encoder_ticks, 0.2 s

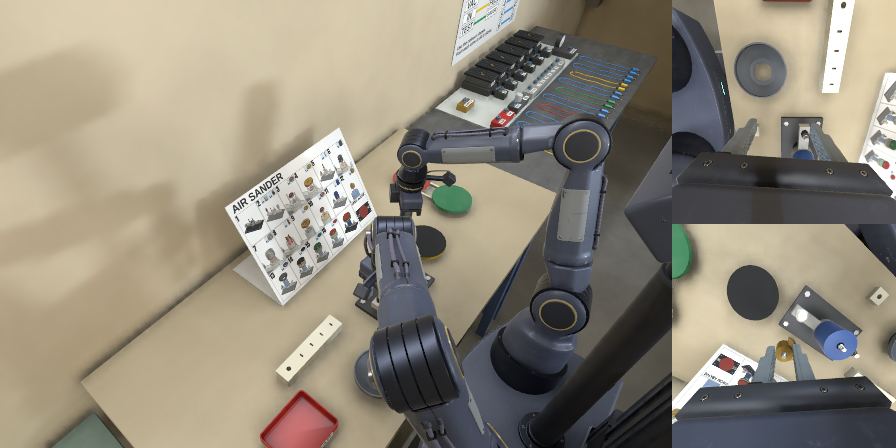R joints -5 19 7 93 -23 73 -20, 454 -203 173, 1 -1 -100, -64 77 -1, 24. L joints -22 21 20 105 -23 70 -42, 353 33 167, 1 0 -100, 100 -9 1, 76. Torso joints 480. Base. Camera 89 508 969, 44 -54 -72, -77 -63 -1
1988,2263,2129,3109,1782,2884,1821,24,1796,2281,2276,3246,1783,2849,1565,76,480,0,0,2048

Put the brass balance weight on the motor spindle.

1926,2239,2154,3124,1793,2924,1896,12,1799,2234,2239,3297,1798,2830,1714,74,480,0,0,2048
